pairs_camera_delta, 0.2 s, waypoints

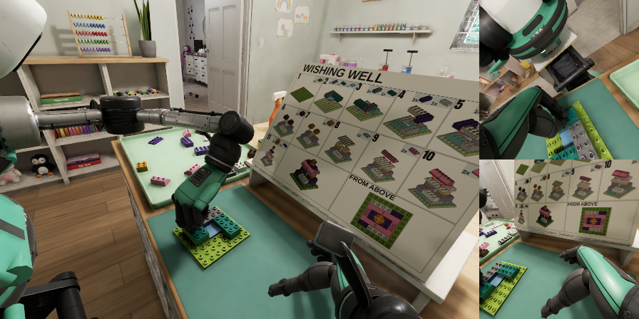R 97 180 363, -51 37 77, 71 -31 63, 96, tips 15 -12 123, 21 106 124, 4 106 125, -13 107 122, -28 104 102. L -99 135 467, -4 88 48, 73 -30 61, 0, tips 15 -37 124, 23 -50 126, 6 -51 125, -10 -40 66, -21 -39 59. Camera 393, 4 -88 -48

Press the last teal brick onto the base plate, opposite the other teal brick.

R: position x=+1 y=+1 z=+1 rotation rx=+0.0 ry=+0.0 rz=+0.1 | L: position x=+1 y=+8 z=+5 rotation rx=+0.1 ry=+0.0 rz=-0.1 thumb thumb_x=+0 thumb_y=-5 thumb_z=+0 index index_x=+0 index_y=-1 index_z=+0 middle middle_x=+0 middle_y=+0 middle_z=+0 ring ring_x=+0 ring_y=+0 ring_z=-1 little little_x=+0 little_y=+0 little_z=+0
